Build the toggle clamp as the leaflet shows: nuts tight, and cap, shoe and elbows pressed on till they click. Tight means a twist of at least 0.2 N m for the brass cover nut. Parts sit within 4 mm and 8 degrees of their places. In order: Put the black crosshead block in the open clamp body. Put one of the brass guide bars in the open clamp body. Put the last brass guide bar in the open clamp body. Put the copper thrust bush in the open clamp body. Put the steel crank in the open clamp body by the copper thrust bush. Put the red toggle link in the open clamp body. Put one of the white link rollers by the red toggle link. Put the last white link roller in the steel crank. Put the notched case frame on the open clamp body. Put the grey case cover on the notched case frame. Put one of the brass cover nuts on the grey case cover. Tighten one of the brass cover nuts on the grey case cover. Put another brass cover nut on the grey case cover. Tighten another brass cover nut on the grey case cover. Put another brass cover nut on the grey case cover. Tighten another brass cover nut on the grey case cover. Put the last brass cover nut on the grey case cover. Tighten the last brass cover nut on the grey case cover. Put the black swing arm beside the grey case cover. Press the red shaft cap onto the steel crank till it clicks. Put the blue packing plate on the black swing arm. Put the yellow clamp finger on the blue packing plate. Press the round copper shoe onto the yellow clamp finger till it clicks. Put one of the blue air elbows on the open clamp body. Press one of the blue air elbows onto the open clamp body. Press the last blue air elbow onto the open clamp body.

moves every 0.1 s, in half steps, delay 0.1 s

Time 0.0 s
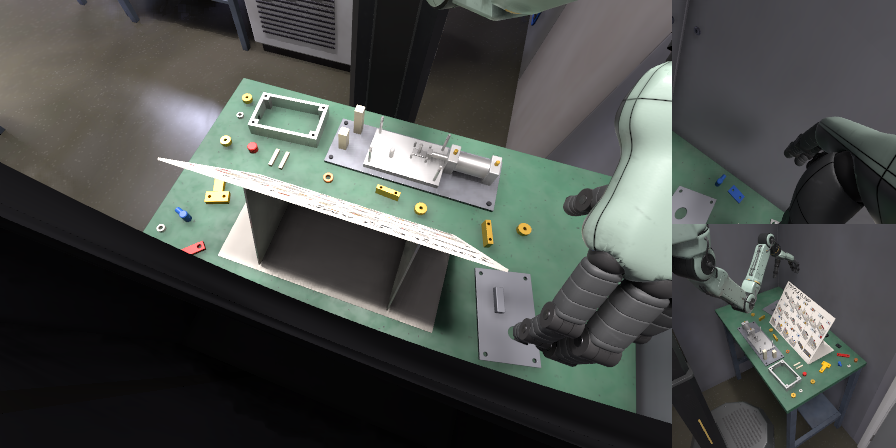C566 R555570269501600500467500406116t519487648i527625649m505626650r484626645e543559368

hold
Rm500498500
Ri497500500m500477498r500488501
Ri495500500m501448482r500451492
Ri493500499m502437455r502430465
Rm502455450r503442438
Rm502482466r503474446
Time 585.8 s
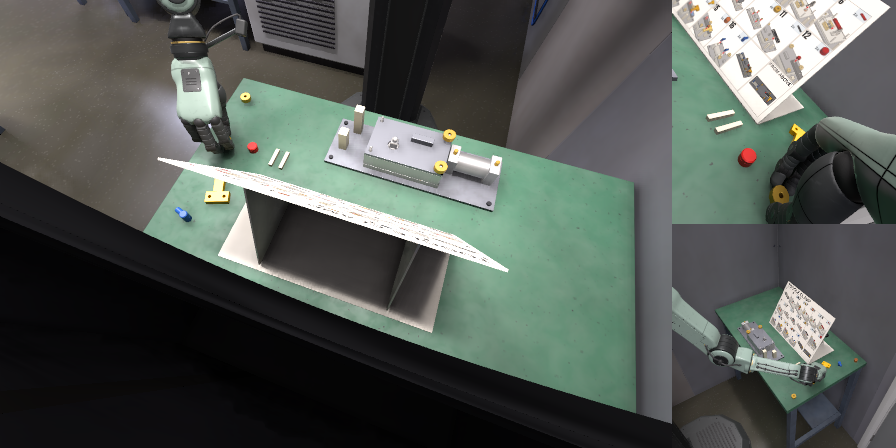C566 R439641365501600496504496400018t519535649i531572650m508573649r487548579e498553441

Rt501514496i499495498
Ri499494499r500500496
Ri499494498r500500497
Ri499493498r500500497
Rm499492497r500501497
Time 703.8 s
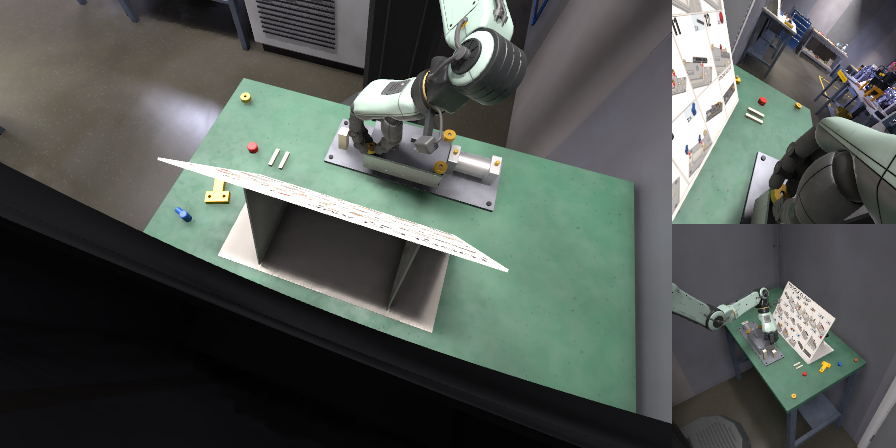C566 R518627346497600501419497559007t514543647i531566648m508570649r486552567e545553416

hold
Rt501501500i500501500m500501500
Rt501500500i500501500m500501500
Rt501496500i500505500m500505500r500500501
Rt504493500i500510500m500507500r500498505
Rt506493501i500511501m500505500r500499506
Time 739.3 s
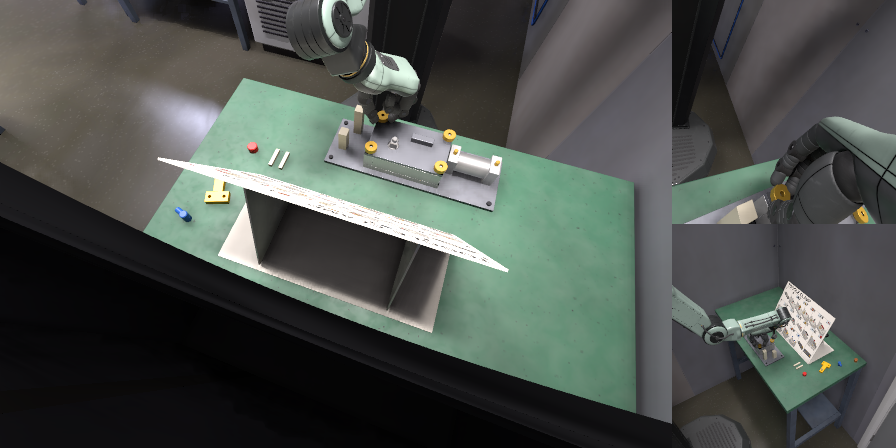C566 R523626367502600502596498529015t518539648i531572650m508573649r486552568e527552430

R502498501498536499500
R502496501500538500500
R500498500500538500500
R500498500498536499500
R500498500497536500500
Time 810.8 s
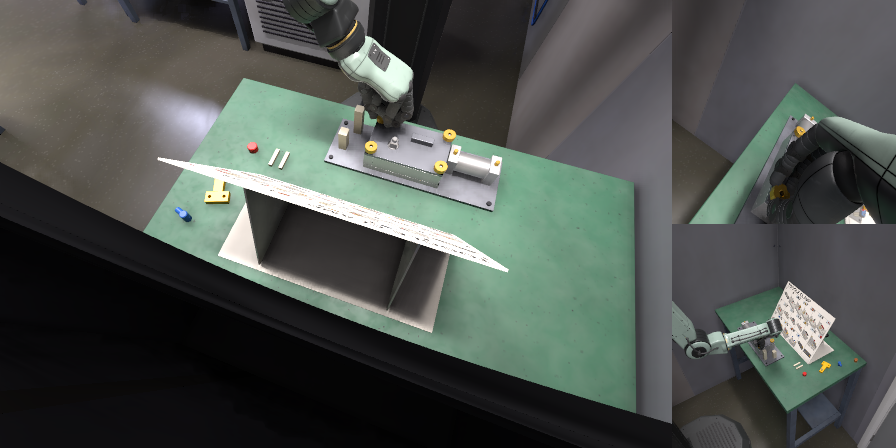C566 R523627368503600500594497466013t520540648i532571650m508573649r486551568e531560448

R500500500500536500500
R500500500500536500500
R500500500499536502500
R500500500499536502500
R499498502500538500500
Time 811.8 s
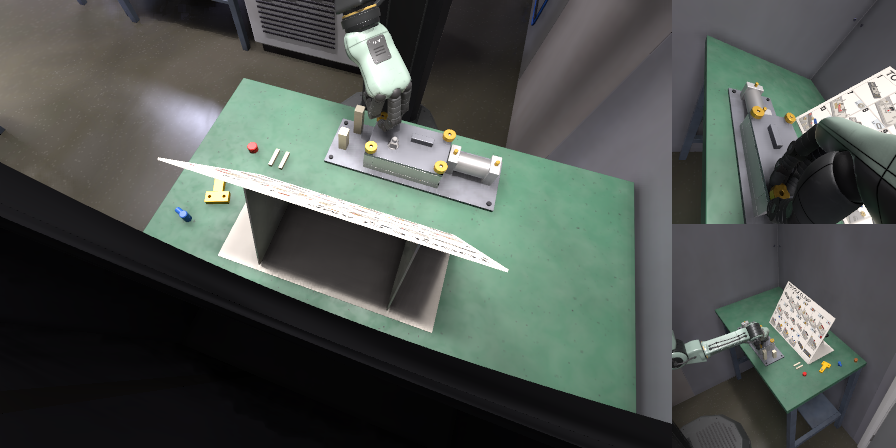C566 R524627368502600499545498411013t520540648i532571650m508573649r486551568e542563469

R500500500499538502500
R500498500499538502500
R500498500500536500500
R498500499500536500500
R497500500499538502500
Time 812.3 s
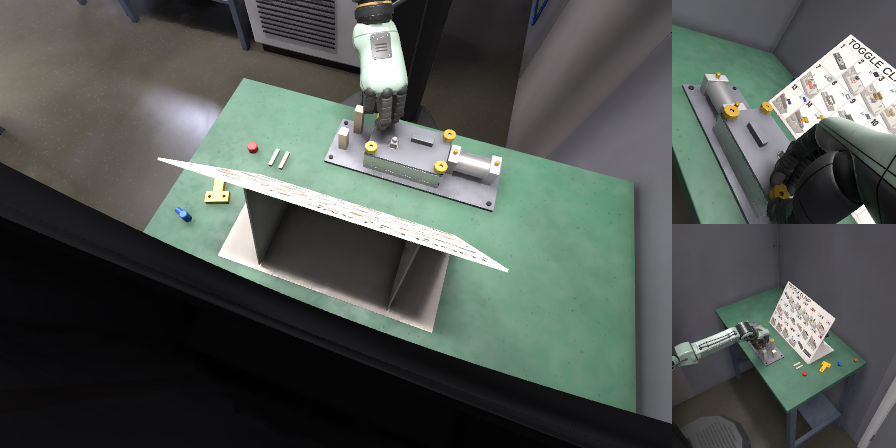C566 R525627368502600498510498401013t520540648i532571650m508573649r486551568e546563477

R499498502499538502500t501521493i497488496m500491497r500501499
R500498500500536500500
R497500500500536500500
R499500502500536500500
R500498500502536501500
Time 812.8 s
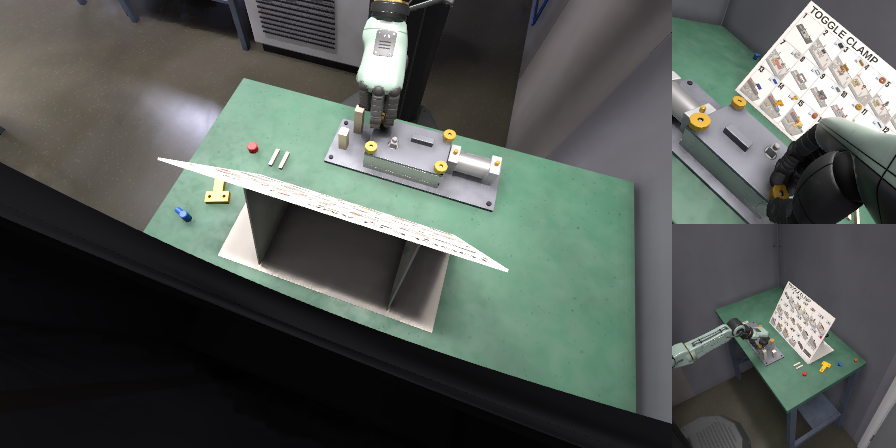C566 R525627368501600497475497403013t520540648i532571650m508572650r486552567e546563482

R500500500502538501500
R499500502500538500500
R499500502500536500500
R499500502500538500500
R499500502502538501500
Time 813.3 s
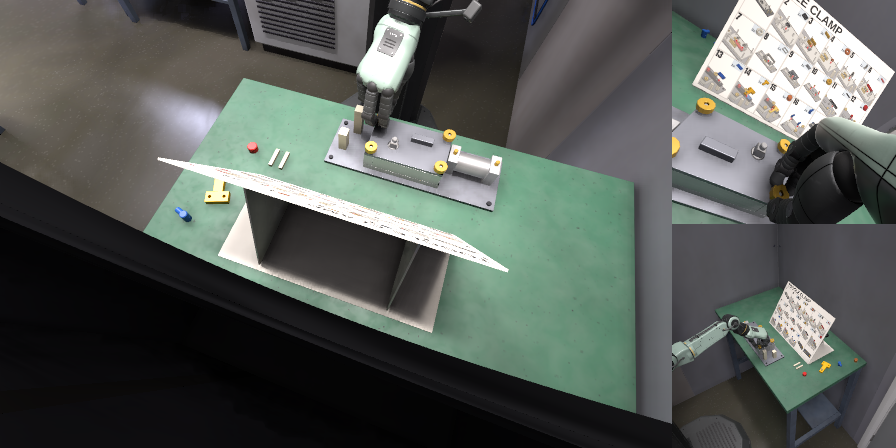C566 R525627367499600497445497416013t520540648i531571650m508572650r486552567e545563482

R500500500502536501500
R499500502500536500500
R499500502501538498500
R499500502503538500500
R499500502503536500500
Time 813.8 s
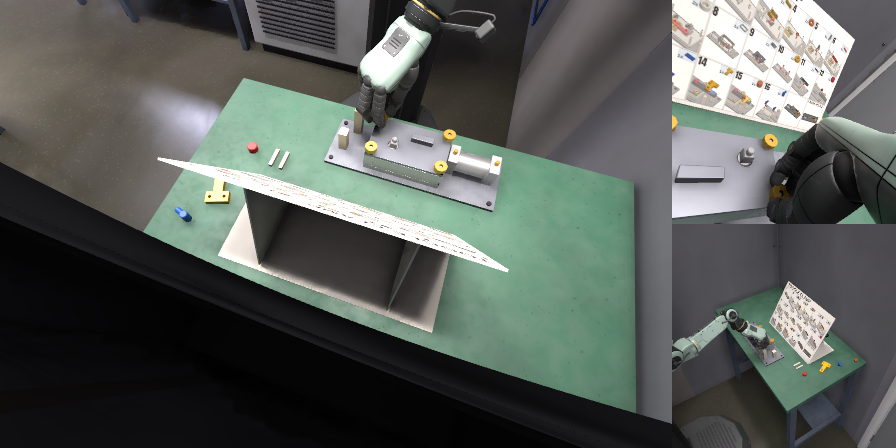C566 R526627367498600497419497441013t520540648i531571650m508572650r486552567e544563475

R499500502501536498500
R499500502500538500500
R499500502502538501500t500521492
R499500502503536500500
R499500502501536498500
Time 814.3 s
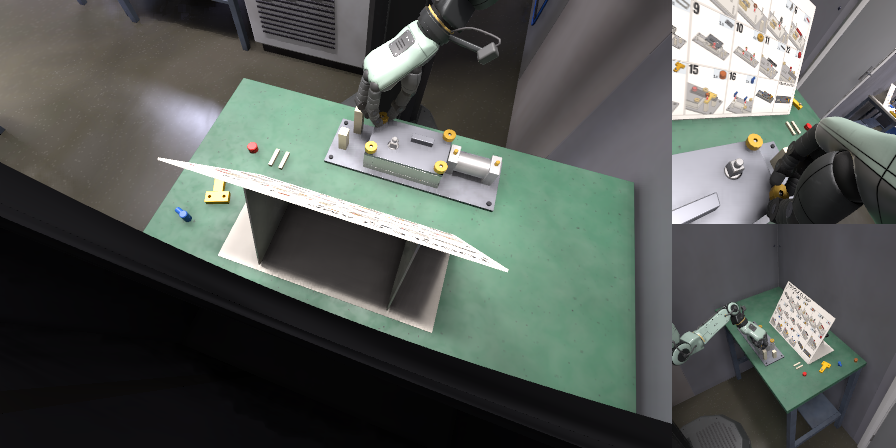C566 R526627366497600498403497477013t520540648i531571650m508572650r486552567e545563465

R499500502501538498500
R499500502503538500500
R499500502503536500500
R499500502501536498500
R498500503500538497500
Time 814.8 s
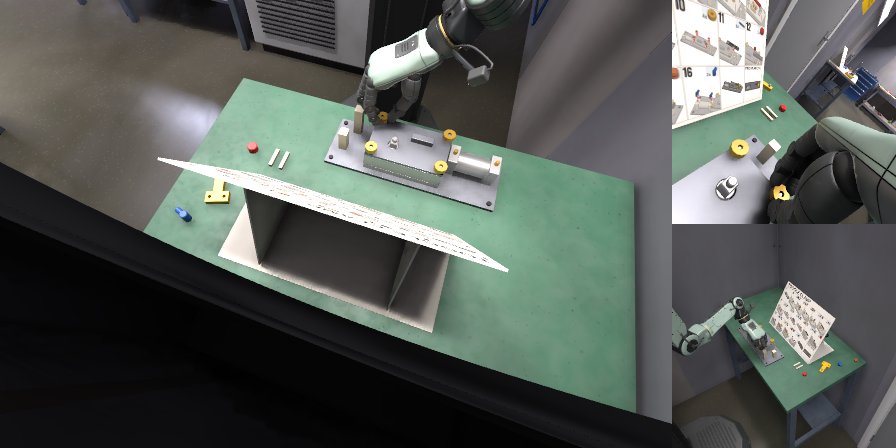C566 R525627366496600499401496512013t518539648i531570650m508572650r486552567e547562453

R498500503501538496500
R499500502502538497500
R500500503501538498500
R500500503501534498500
R500500503501522498500t503522493
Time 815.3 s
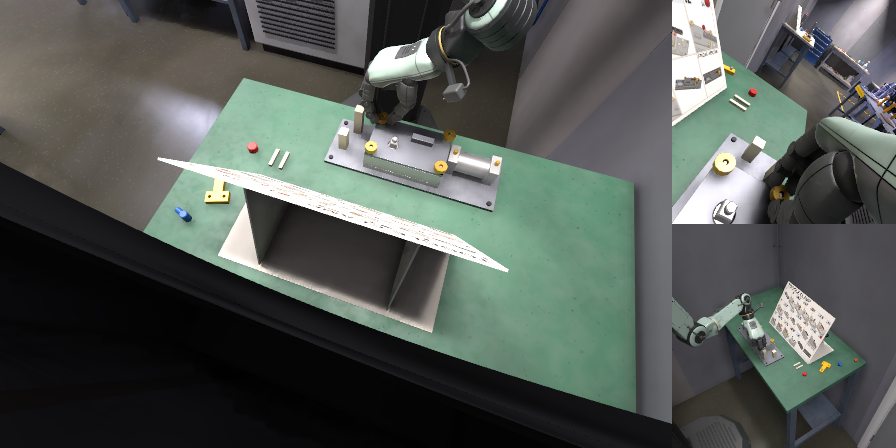C566 R525627365497600500412497547013t518539648i531570650m508572650r486552567e547559442

hold
hold
hold
R500500503501514498500
R500500503501528498500
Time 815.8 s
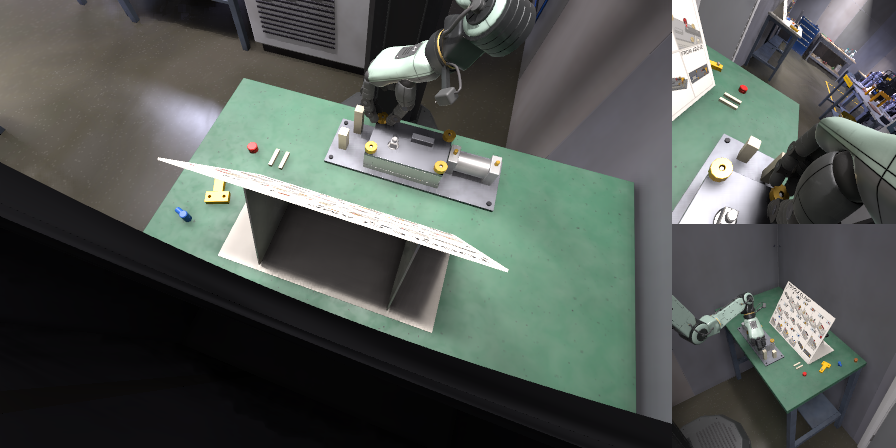C566 R525627365497600500415497552013t519539648i531570650m508572650r486552567e547557438

R500500503501522498500
R500500503
hold
hold
hold
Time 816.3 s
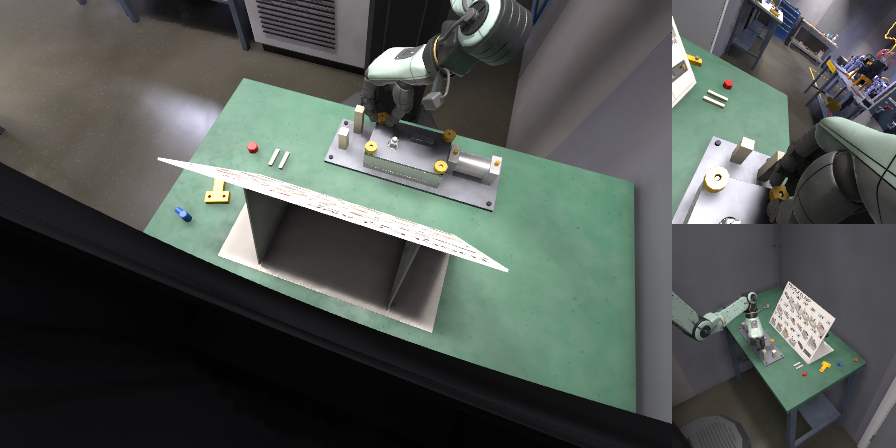C566 R524627365497600501423497564013t519539648i531570650m508572650r486552567e547556434

Rt502515496i498492498m500494498
Rt500503499i500498499m500499499
Rt500499500i500501500m500501500
hold
Ri499501500m500501500
Rt500500499i500501500m500501500
Rt500497500i500504500m500504500
Rt500496500
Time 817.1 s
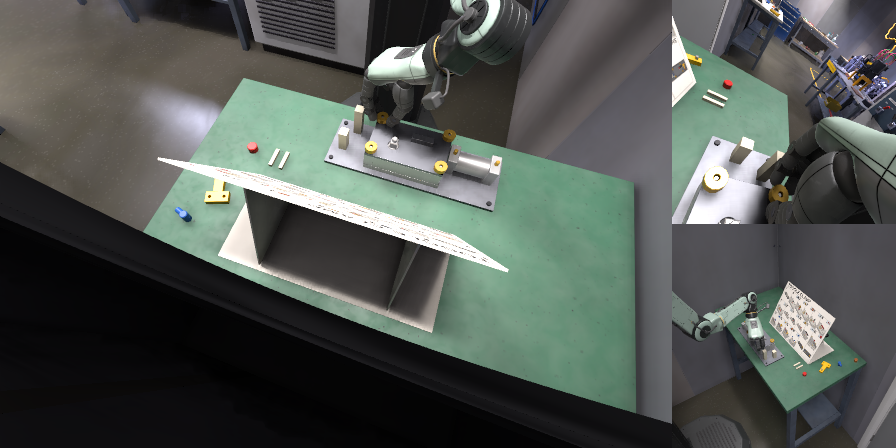C566 R524627366498600501423497564018t520536649i531573650m508574650r486552567e547556434

Rt500497500i500503499
Rt499500500i500502500r500499504
Rt500501500i499502500r500499506
Rr500499507
Rr500499507
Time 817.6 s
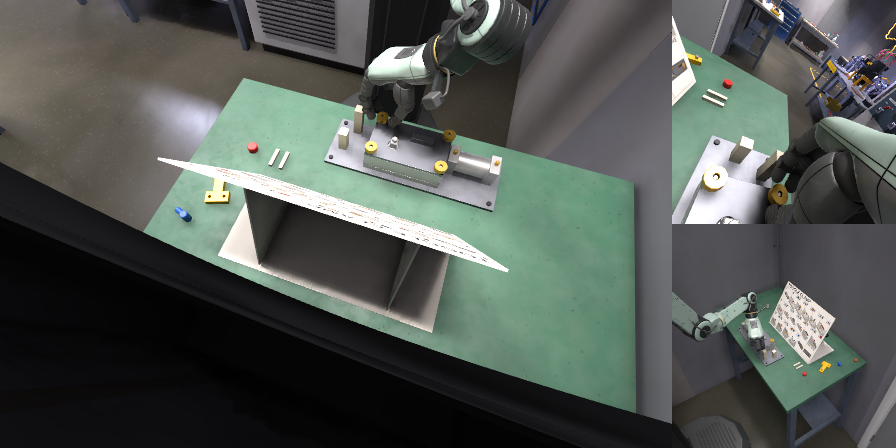C566 R525627366498600501423497564025t519534649i531577650m508577650r486551571e547556434

Rt500501500r500499506
Rr500499504
R500498500500494500500r500499502
R500496500500480500500r500499501
R500494500499468502500
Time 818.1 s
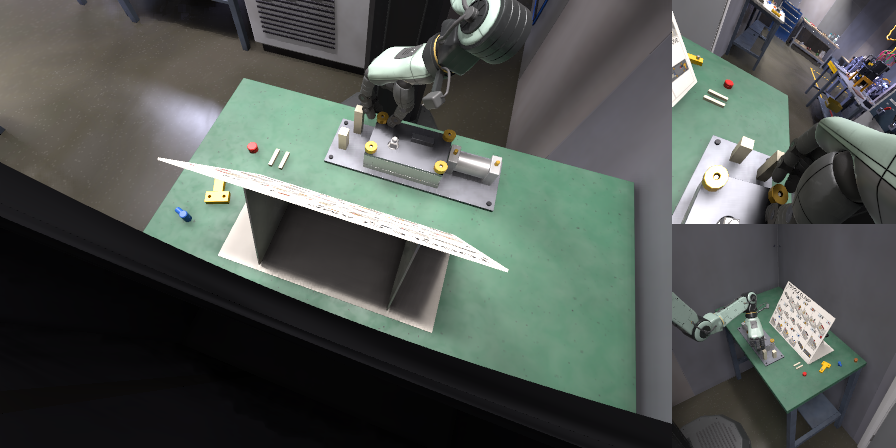C566 R525627366498600501422498562024t519535649i531578650m508577650r486549579e547556434

R500492503499464502500
R500492503500462500500
R500496500500462500500
R500500500500462500500
R499502502500462500500
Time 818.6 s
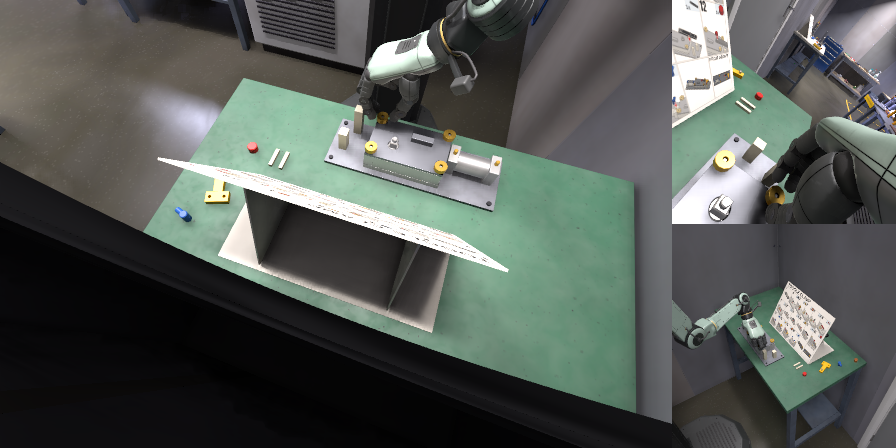C566 R525625366498600501407497536024t519535649i531578650m508577650r486548579e547560445

R499500502497464500500
R500500500497464500500
R502500501500462500500
R500500503500462500500
R499500502497464500500
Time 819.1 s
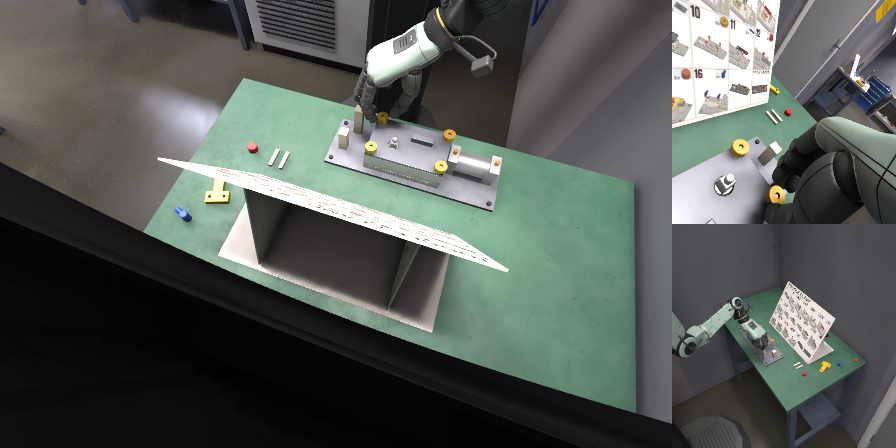C566 R525625366498600500400498496024t519535649i531578650m508577650r486548579e546562457

R500500500497464500500
R500500500500462500500
R499500502500462500500
R499500502498464499500
R500500500498464499500
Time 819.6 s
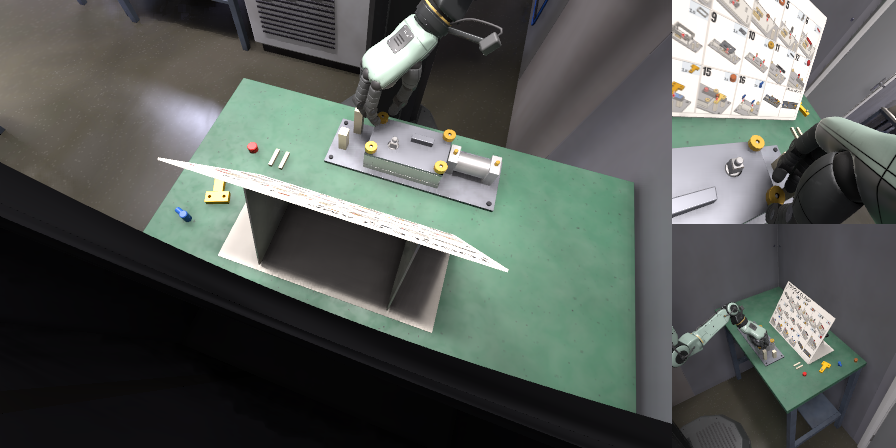C566 R525625367498600499408498461024t519535649i531578650m508577650r486548579e544563469

R500500500500462500500
R500500503500462500500
R499500502497464500500
R499502502497464500500
R500500500498464499500
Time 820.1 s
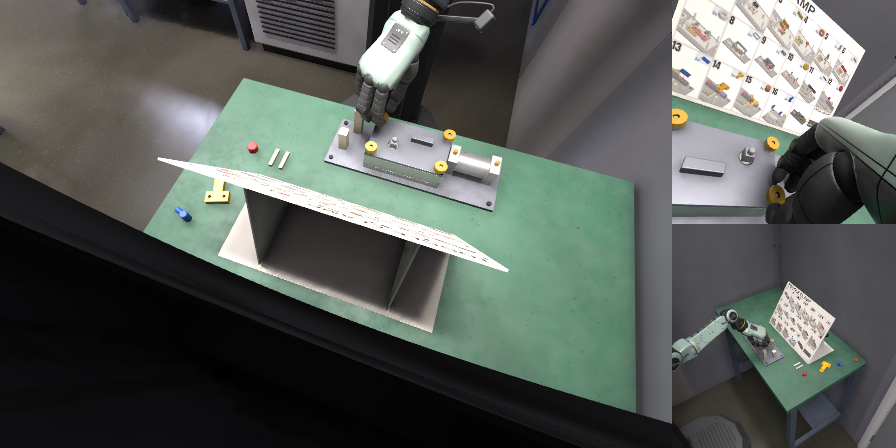C566 R525625367498600499426498433024t519535649i531578650m508577650r486548579e544563478

R499500502500462500500
R497500500500462500500
R500500500498464499500
R500500500498464499500
R499500502500462500500
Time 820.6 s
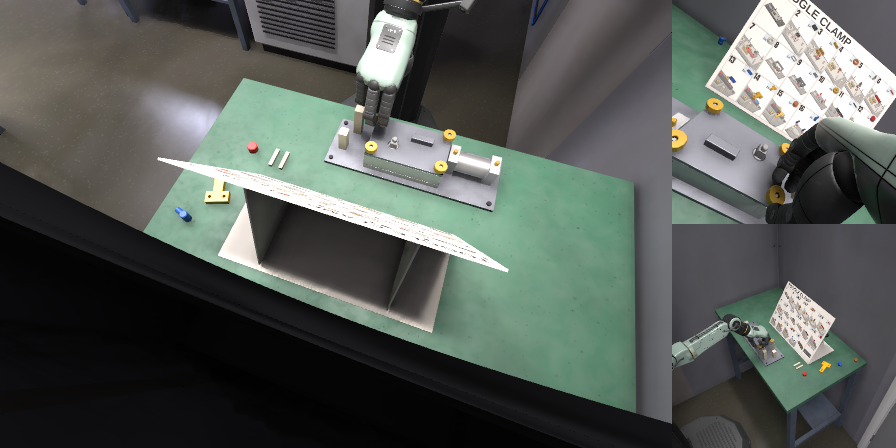C566 R525625367500600497458497409024t519535649i531578650m508577650r486548579e545563483

R499500502500462500500
R498500499500462500500
R498500499500462500500
R499500502500464500500
R499500502500464500500
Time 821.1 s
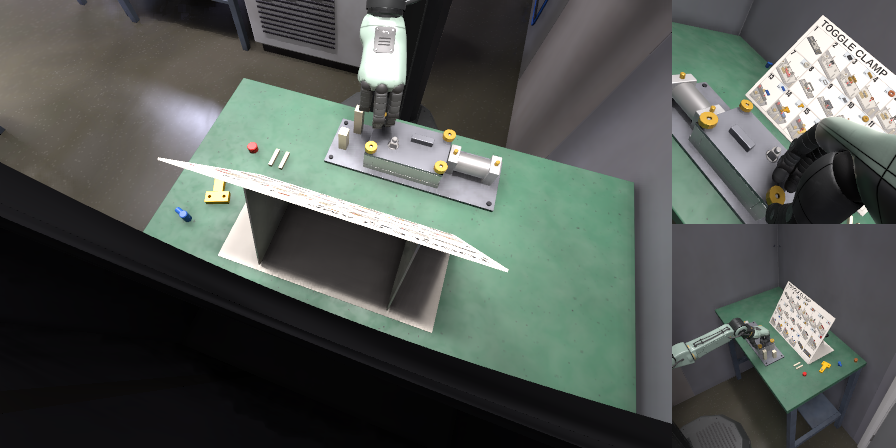C566 R525625368500600497490497401024t519535649i531578650m508577650r486548579e547563481

R498500499500462500500
R498500499501462498500
R500500500501462498500
R498500499500462500500
R499500502500464500500
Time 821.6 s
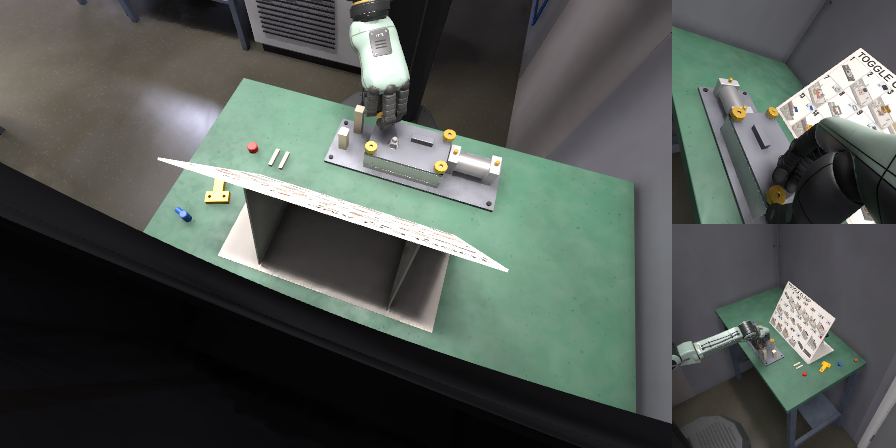C566 R524625368501600497529497404024t519535649i531578650m508577650r486548579e545563474

R500498500501464498500
R498500499501462498500
R498500499500462500500
R498500499502464501500
R498500499503464500500
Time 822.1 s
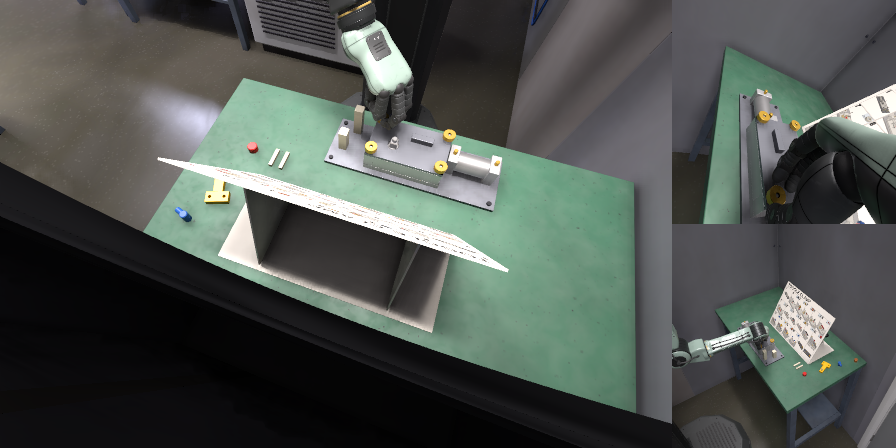C566 R524625368502600498559497419024t519535649i531578650m508577650r486548579e540563465

R500500500501462498500
R500500500500462500500
R500500497500462500500
R500500497501464498500
R500500500503464500500
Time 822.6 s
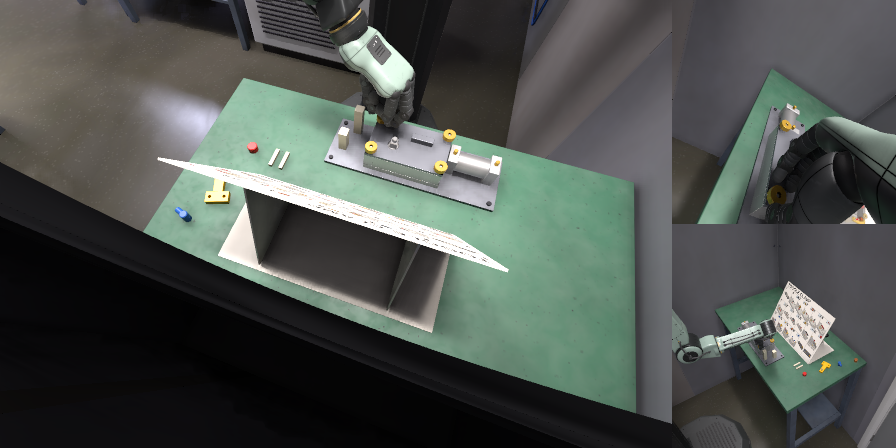C566 R523625368502600499584497445024t519535649i531578650m508577650r486548579e534561455

R500500500502462501500
R498498499500462500500
R498500499500464500500
R501502498500464500500
R501502498503462500500
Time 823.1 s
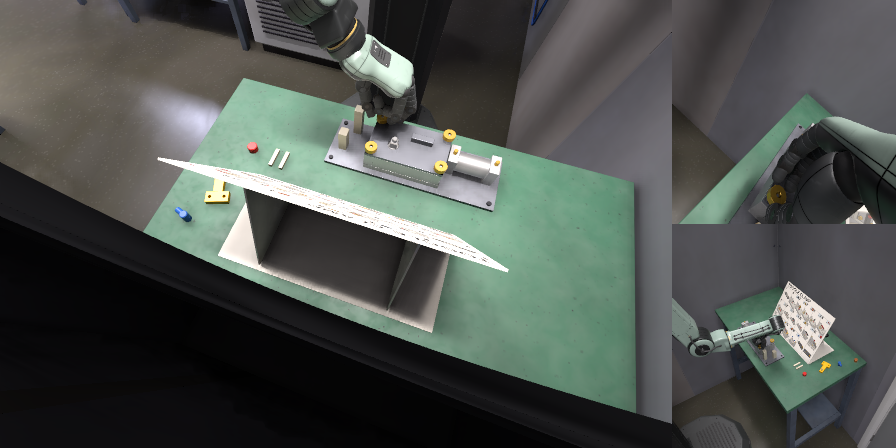C566 R523625368503600500598497479024t519535649i531578650m508577650r486548579e529558444

R498504499502462501500
R498504499500464500500
R500506500500464500500
R500504500500468500500
R501502498500482500500
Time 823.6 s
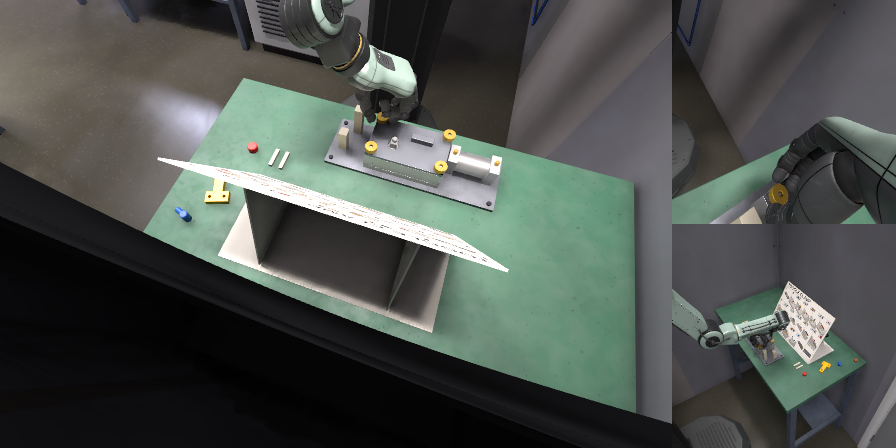C566 R523626367503600501599497515024t519535649i531578650m508577650r486548579e527554433

hold
hold
Rm500499500
R502500501t500504500i500496500m500496500
R502502501i500495500m500495500
Rt500504500i500495500m500495500
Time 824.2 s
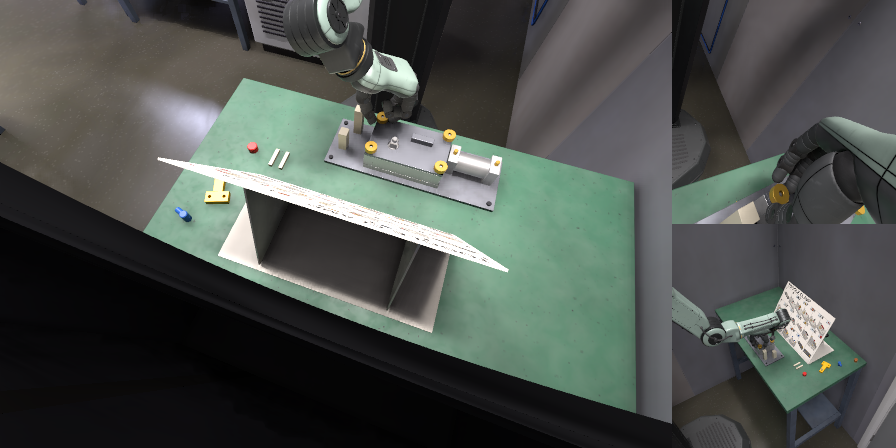C566 R523627367502600501596498526022t519536649i531577650m508576650r486548579e527553431

Rt500499500i500495500m500500499
Ri500495500
Rt501506498i500498499m500496498
Rt502516496i499495498m500491498r500501497
Rt502519495i498493497m500490497r500500496
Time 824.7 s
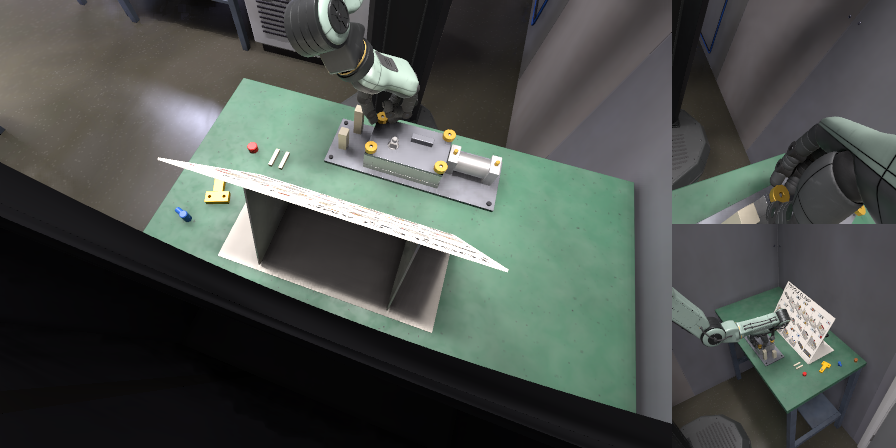C566 R523627367502600501596498526017t519537648i531572650m508574649r486548579e527553431

Ri498492497
Rt501517495m500491496r500500497
Rr500500497
Rr500500497
Rr500501497
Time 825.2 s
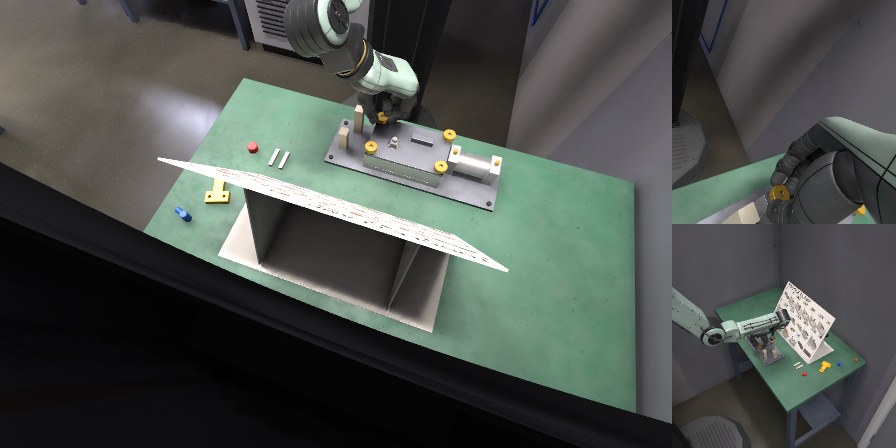C566 R523627367502600501596498526015t520539648i530571650m508573650r486549574e527553431

Rr500501497
hold
Rr500501497
hold
hold
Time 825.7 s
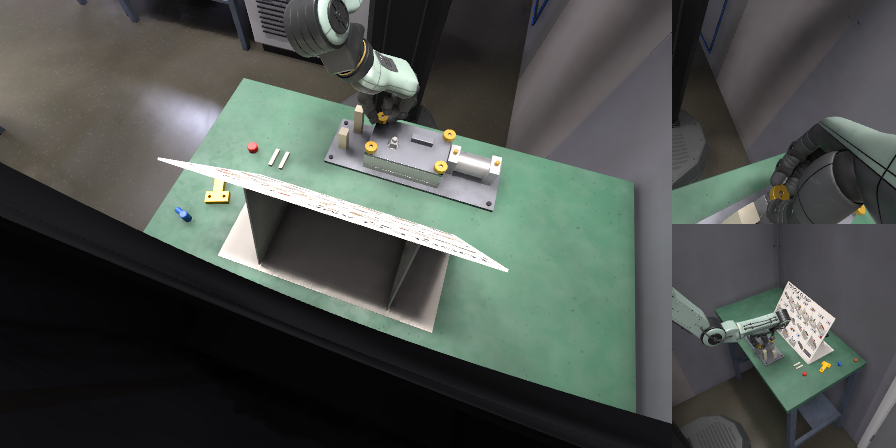C566 R523627367502600501596498526015t520539648i530571650m508573650r486550569e527553431

Rm499490496r500501499
hold
R499500502500504500500
R500500500500518500500
R500500500500528500500
R500500500500532500500
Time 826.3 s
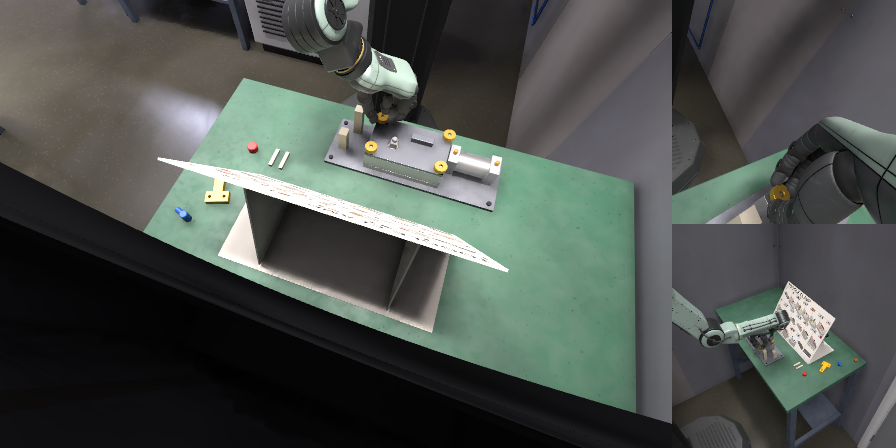C566 R523627367502600501598498517014t519539648i530571650m508573650r486551568e527554433

R500500500500532500500
R500500500500532500500
R500500500500532500500
R499500502500532500500
R499500502500532500500
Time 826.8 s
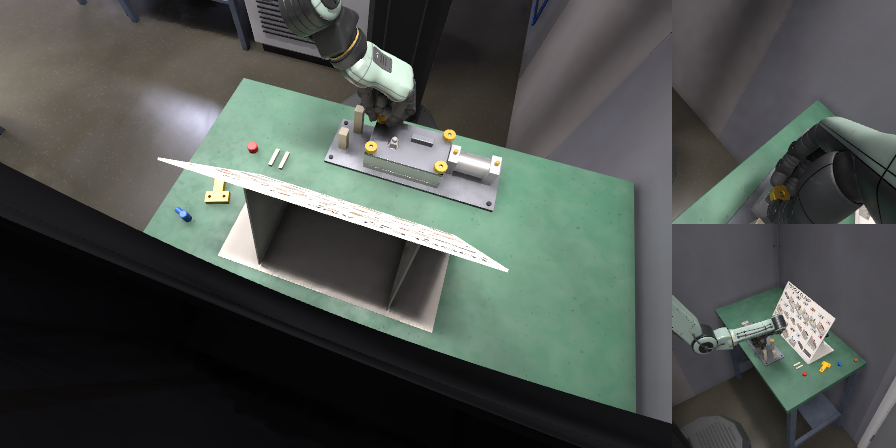C566 R523627368502600501599498486014t519539648i530571650m508573650r486551568e529557441

R500500500500532500500t502518494m500489495
R500500500498532499500t502520493i499491497m500488495
R499500502498532499500t502517495i499493498m500490496
R499500502500532500500
R500500500499532502500t503517495m499489495
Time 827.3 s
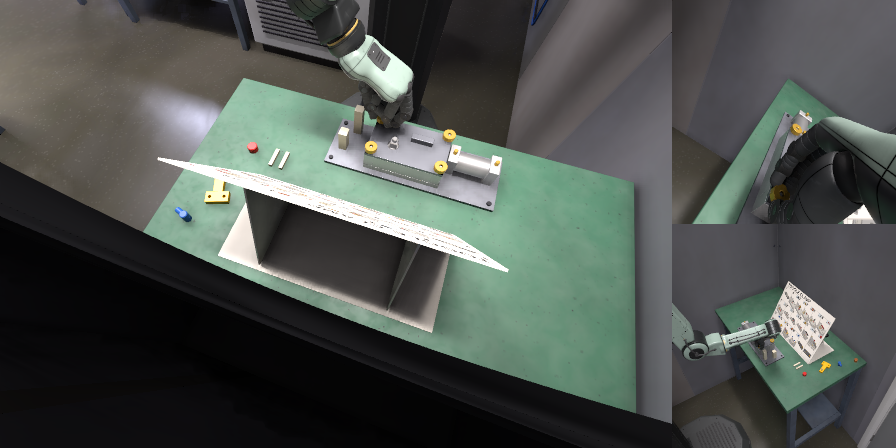C566 R523627368503600500591497459014t518539648i531571650m508573650r486551568e532560450

R500500500499526502500t503520493i498492497m499487494
R499500502500514500500t503516495i498493498m499489495
Rt503517495
Rt504520494i498492497m499487494
Rt504522492i498490496
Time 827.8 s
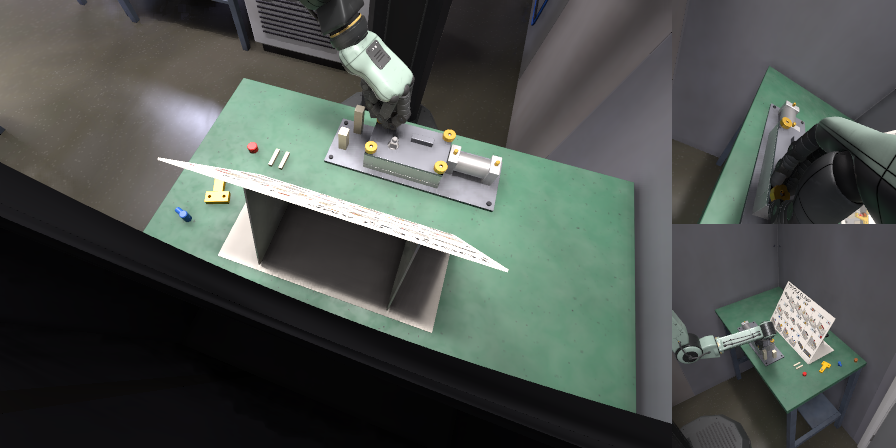C566 R524627368503600499582497443014t518539648i531571650m508573650r486551568e535562456

R500500500500504500500t505529489i498487495m499483492
R500500500500516500500i498486495
R500500500500526500500t506530489m500483492
R500500500499530502500t506529488
R500500500499524502500t506529488
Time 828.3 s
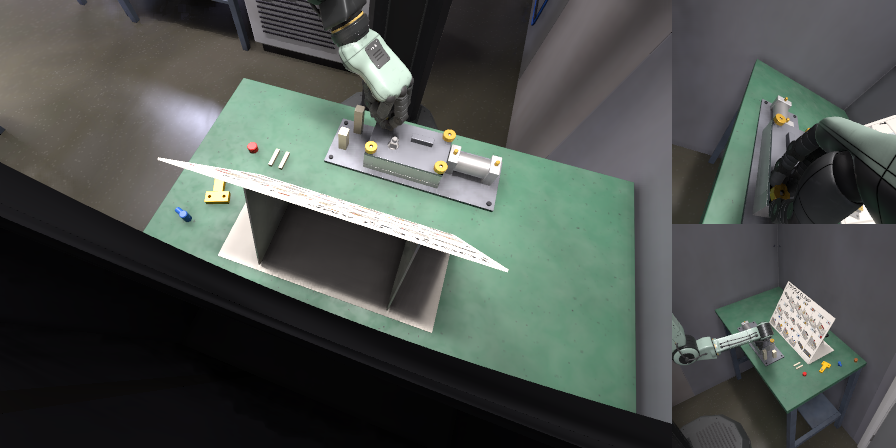C566 R524627368503600499576497435012t518540648i532571650m507572649r486551568e537562459

R500500500500512500500
R500500500500504500500
hold
hold
R500500500500514500500
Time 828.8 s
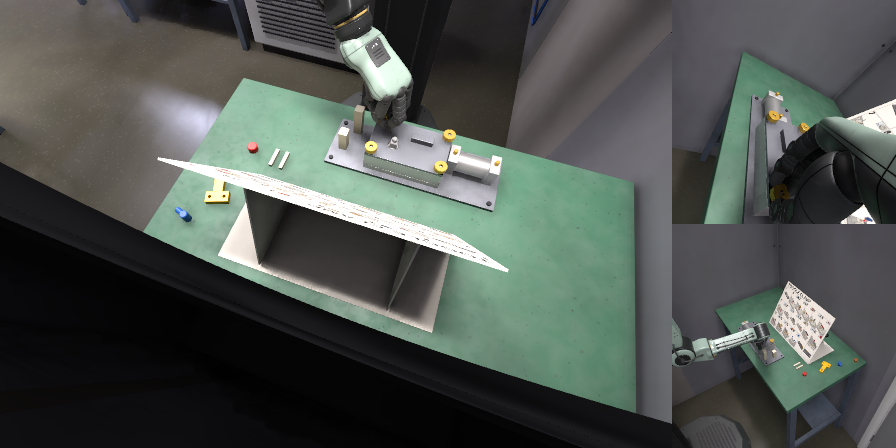C566 R524627368502600498568497426012t517540648i532570649m508572650r486551568e539563463

R500500500500526500500t507529488i496487495m499482491
R500500500500530500500
R500500500500528500500
R500500500500518500500
Rt509529488
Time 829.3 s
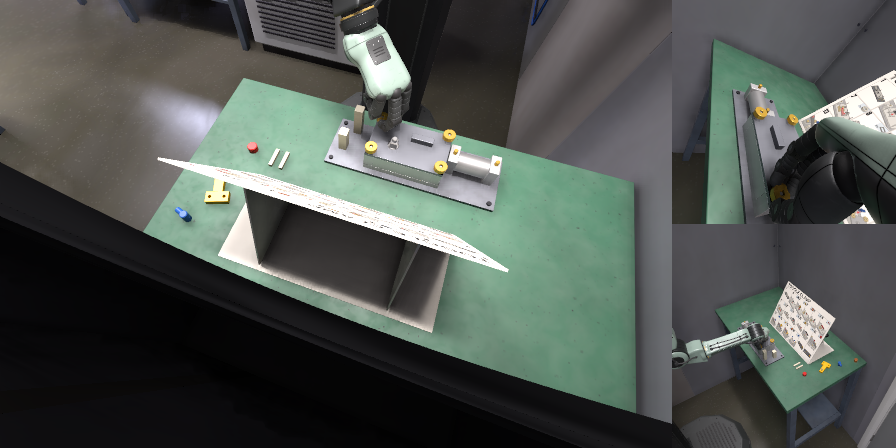C566 R524627368502600498550497414012t517540648i531571650m507572650r486551568e542563468

hold
hold
R500500500500514500500
R500500500500526500500
R500500500499530502500
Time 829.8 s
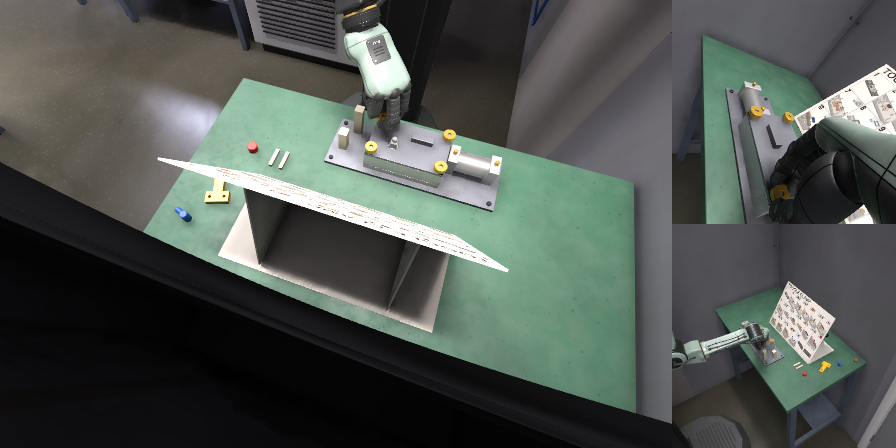C566 R524627368502600498543497410012t517540648i531571650m507572649r486551568e543563470

R498500499499528502500
R498500499500518500500
hold
hold
R497500500500514500500t511530489i497486495
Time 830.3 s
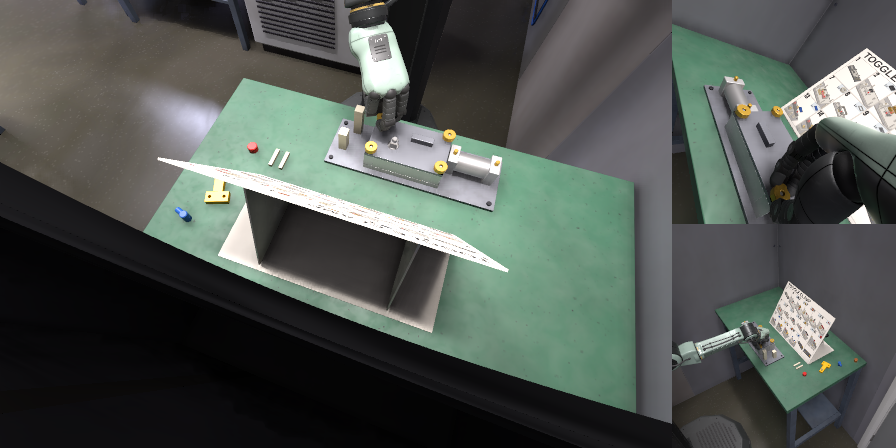C566 R525627368502600498529497404012t517540648i531570649m507572649r486551568e545563474

R497500500500526500500
R500500500499530502500
R500500500499530502500
R497500500500520500500
Rt513530488
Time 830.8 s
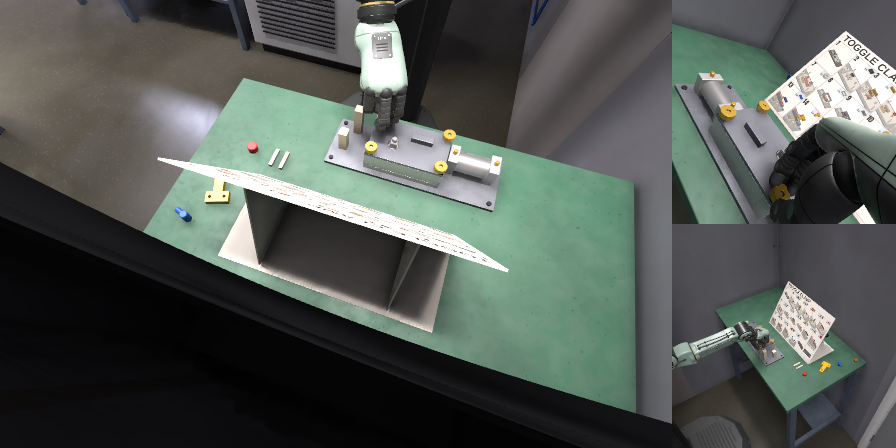C566 R525627368501600497509497400012t516540648i532569649m507572650r486551568e546563479

hold
hold
R497500500500514500500
R497500500500528500500
R497500500500532500500t514530487m499481490
R497500500500530500500
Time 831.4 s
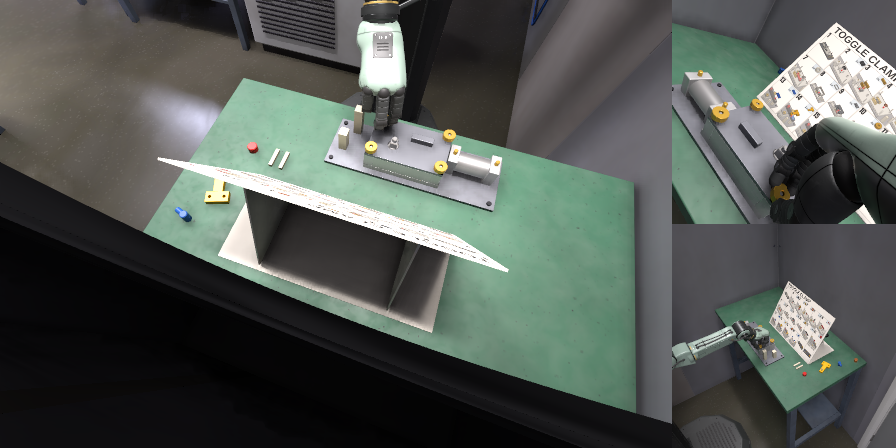C566 R525627368501600497497497400012t516540648i532570649m507573650r486551568e547563480

hold
R497500500502508501500
Rt515530488i495486494
hold
R497500500500504500500
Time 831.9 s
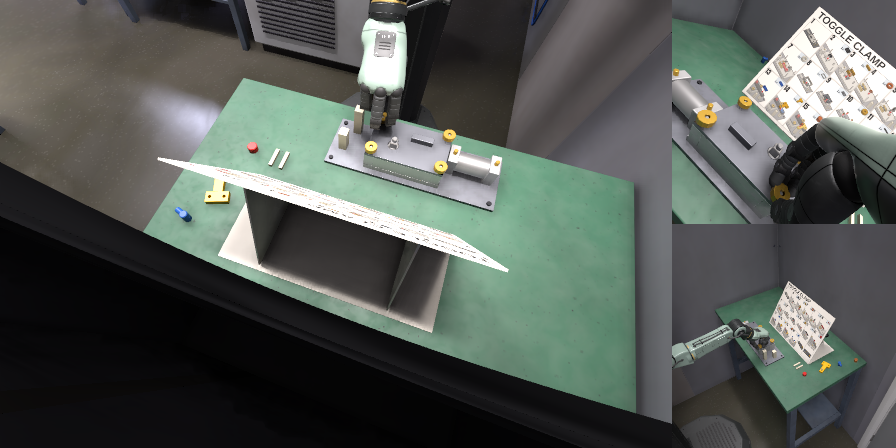C566 R525627368500600497484497401012t516540648i532570649m506572649r486551568e546563482

R497500500500514500500
R497500500500526500500t516531488i497487495
R497500500500532500500
R496500499502532501500
R496500499502520501500
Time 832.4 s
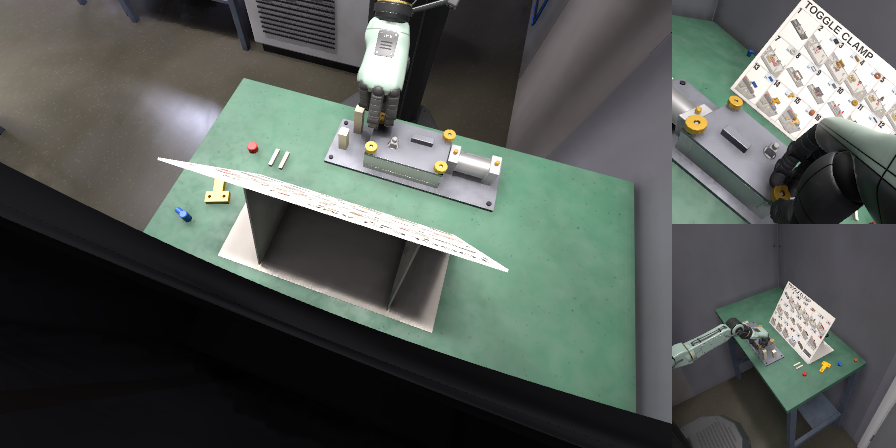C566 R525627368501600497473497404012t516540648i532570649m505572649r486551568e546563483

Rt517531487i495486494
R496500502500504500500
hold
R493500502502504501500t501526490m502480490
R496500509502514501500t489513495i499488496m502486494
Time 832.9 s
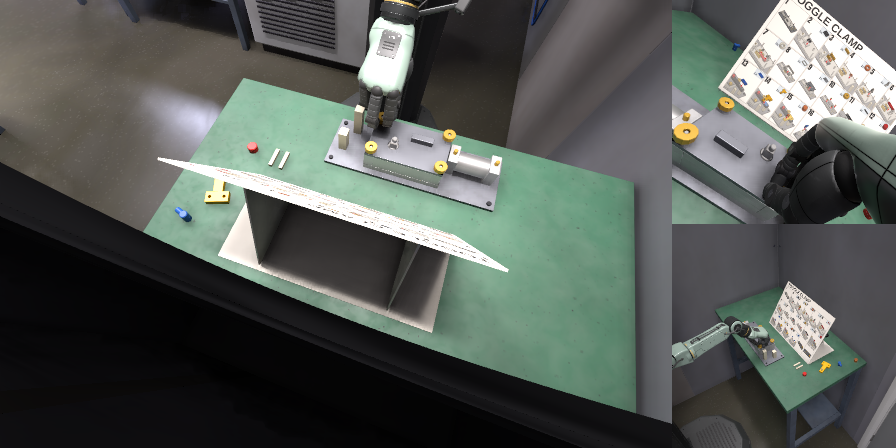C566 R526627366500600497463497407000t535556642i529568648m505570649r486551568e546563482

R499500512502524501500t488512495
R500502513502528501500t488513494i499487495m498487494
R500504513503530500500t489512495i498488495m498485493
R500504513503530500500
R498504513503528500500i498487495m500484493
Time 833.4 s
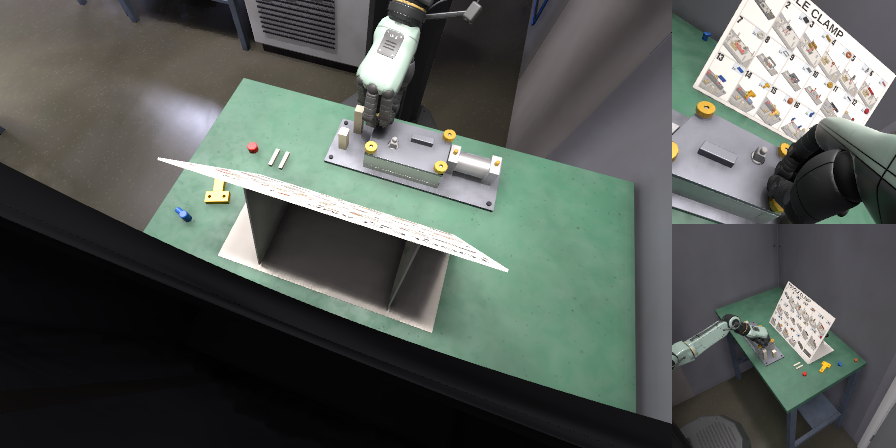C566 R525627366499600496444496417000t534561641i530567649m507569649r486551568e545563481

R500504513503528500500
R500506513503526500500i498486495
R500506513503516500500t490512495m498483492
R500506513504506501500
R500506513504502501500t490513494i497486494
